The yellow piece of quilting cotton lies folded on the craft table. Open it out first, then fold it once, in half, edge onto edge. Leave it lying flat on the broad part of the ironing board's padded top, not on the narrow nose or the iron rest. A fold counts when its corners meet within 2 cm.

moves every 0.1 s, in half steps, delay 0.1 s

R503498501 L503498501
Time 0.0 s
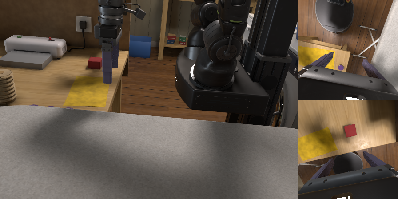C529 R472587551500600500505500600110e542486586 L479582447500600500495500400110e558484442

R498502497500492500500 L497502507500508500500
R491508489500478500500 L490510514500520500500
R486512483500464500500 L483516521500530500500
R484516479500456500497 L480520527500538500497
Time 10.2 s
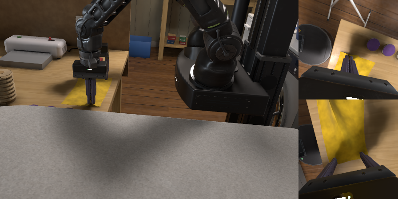C529 R452624528500600500400500494086e507511574 L458623472500600499400500495003e517500446

R495504503
R496504505
R498504504
hold
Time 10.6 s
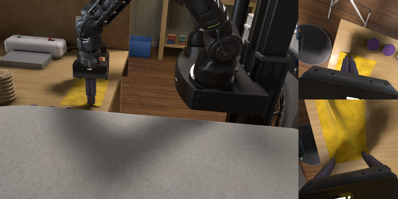C529 R451624528500600500400500494100e507512574 L458623472500600499400500495003e517500446

L502498499500500500500
hold
R502504503500502500493
R505504504
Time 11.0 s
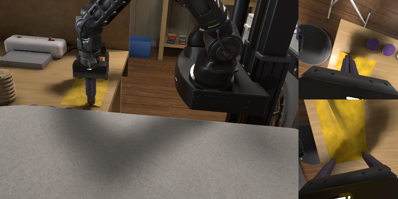C529 R450624528500600500400500494100e507512574 L458623472500600500400500495003e517500446

R508504505502500499490
R509504503
R511504502500500500490
R513504501
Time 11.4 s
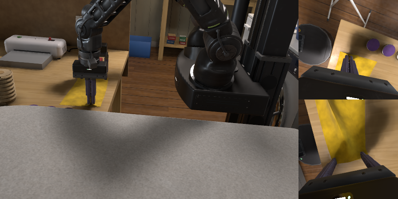C529 R451624528500600500400500494090e507512574 L458623472500600499400500495003e517500446

R510504501499500498490
R512504500
R513504501502500499494
R513504501
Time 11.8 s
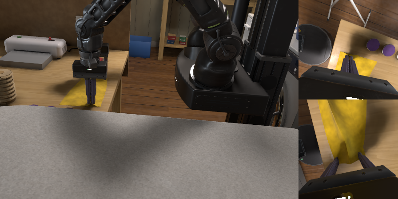C529 R453624528500600499400500494067e508511574 L458623472500600499400500495003e517500446

R513504501500500500493
R513504501
R510504501
hold
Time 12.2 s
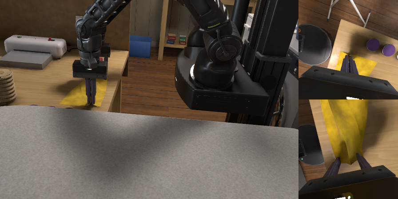C529 R454624528499600500400499494059e509510575 L458623472500600499400500495003e517500446

R506504501501500497490
R506502501501500497490
R506500501500500500490
R506498501500500500490
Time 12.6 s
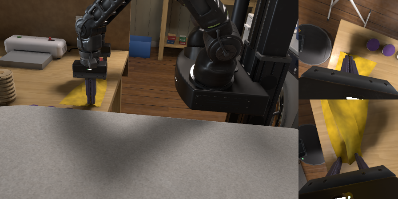C529 R455624528500600500400500494049e508510574 L458623472500600499400500495003e517500446

R504496502500500500490
R501496502500500500490
R501496502500500500469
hold
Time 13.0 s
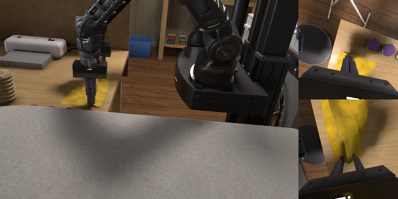C529 R455624528500600500400500494030e509509575 L458623472500600499400500495003e517500446

R503496501
hold
hold
R500496500
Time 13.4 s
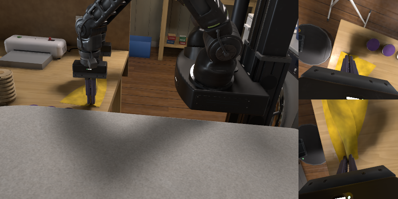C529 R455623528500600500400500494008e509509575 L458623472500600499400500495003e517500446

hold
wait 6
R503496501500500500497
hold
hold
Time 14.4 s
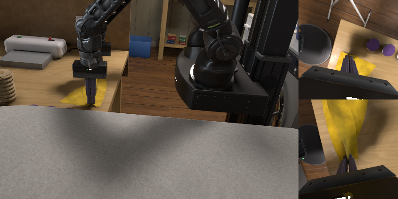C529 R455623528500600500400500494008e509509575 L458623472500600499400500495003e517500446

hold
R501498502
R501496502
hold
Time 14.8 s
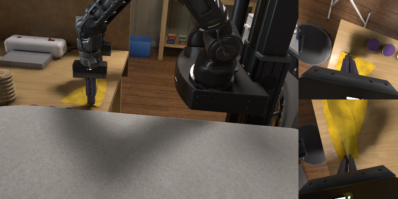C529 R455623528500600500400500494006e509509575 L458623472500600499400500495003e517500446

hold
hold
R502508499500500500510
R500518500500500500522
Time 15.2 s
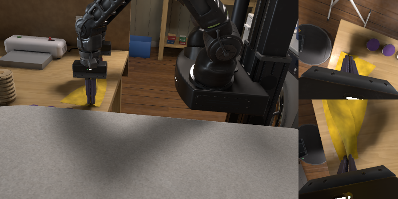C529 R455623528500600500400500494006e509509575 L458623472500600499400500495003e517500446

R498512501
R497506502500500500537
R497506502
R497504502500500500532
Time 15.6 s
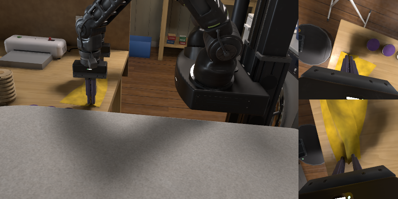C529 R454624528500600500400500494030e508510574 L458623472500600499400500495003e517500446

R495504503
R495506503500500500528
R497506502
R497504502502500499525
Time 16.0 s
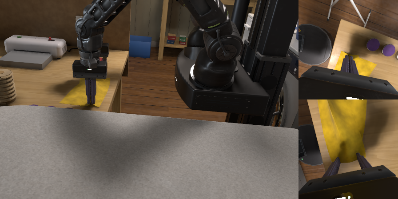C529 R453624528500600499400500494066e508511574 L458623472500600499400500495003e517500446

R497504502
R495506503500500500521
R495506503
R495504503
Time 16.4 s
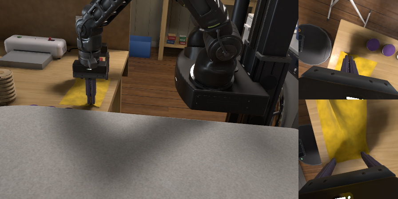C529 R452624528500600500400500494094e507511574 L458623472500600499400500495003e517500446

R497504502
R495504503
hold
hold
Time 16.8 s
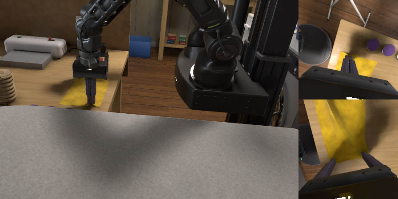C529 R450624528500600499400500494100e507512574 L458623472500600499400500495003e517500446

hold
R502500503
R502496499
R507496481
R513498461500500500496
R516498451
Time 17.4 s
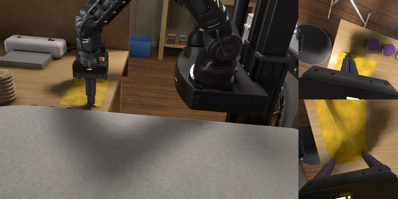C529 R451624525500600500400500494100e506512573 L458623472500600499400500495003e517500446

R516498451
R512498471
R505498492
hold
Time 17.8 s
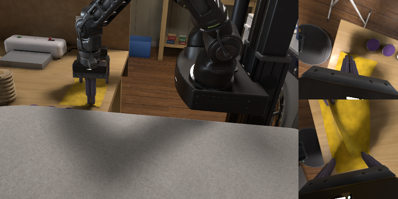C529 R453624517500600500400500494096e506513568 L458623472500600499400500495003e517500446

hold
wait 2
R506498501500500500492
R510498501500500500484
R510500501
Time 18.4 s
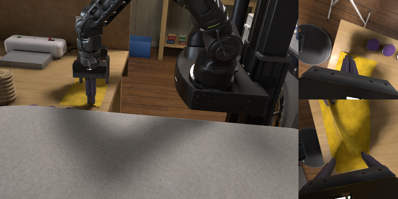C529 R453624517500600500400500494096e506513568 L458623472500600499400500495003e517500446

R510500501500500500475
R510498501
R508498502500500500477
R508498502
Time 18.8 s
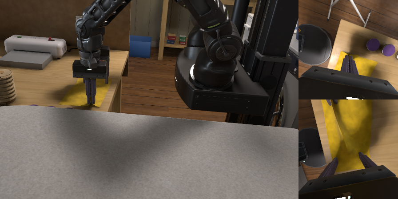C529 R455624517500600500400500494075e507512568 L458623472500600499400500495003e517500446

hold
hold
R503498501500500500487
hold
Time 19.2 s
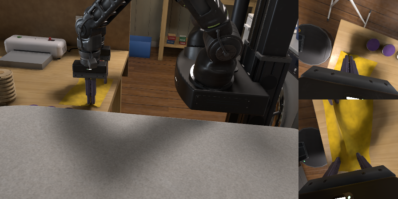C529 R456624517500600500400500494061e507511568 L458623472500600499400500495003e517500446

hold
R501498502500500500497
hold
hold
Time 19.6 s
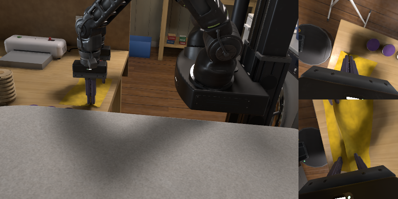C529 R456624517500600500400500494045e507511568 L458623472500600499400500495003e517500446

R500498500500500500490
hold
R503496501
R503496501500500500490
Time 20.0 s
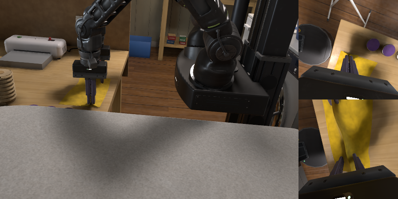C529 R456623517501600500400501494035e507511568 L458623472500600499400500495003e517500446

R503498501500500500490
R503498501500500500496
hold
hold
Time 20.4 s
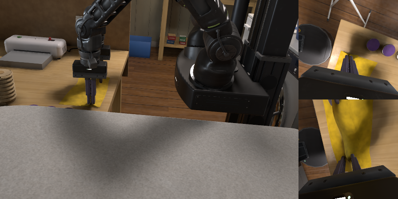C529 R456623517501600500400501494022e507511568 L458623472500600499400500495003e517500446

hold
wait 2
R500498512
R498498523500500500497
R497496528500500500496
